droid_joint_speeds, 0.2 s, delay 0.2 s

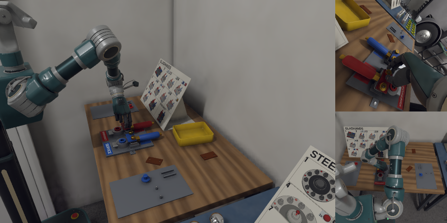R joints 126 15 -142 112 110 -81 172, 437 -142 942, 0 -1 -100, -17 -99 1, 12, tips 16 33 124, 24 63 126, 6 57 125, -10 43 56, -22 42 51. Torso joints 682. Base. Camera 51 -1087 1530, 49 74 -46, 83 -56 -1

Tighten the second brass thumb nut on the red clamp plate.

[-0.42, 0.78, 0.59, 0.70, -1.56, -0.41, -1.10, 0.82, 0.001, -0.016, 0.002, -0.001, 0.010, 0.000, -0.001, 0.016, 0.003, 0.000, 0.000, 0.000, 0.000, 0.000, 0.000, -0.003, 0.000, 0.000, 0.00]
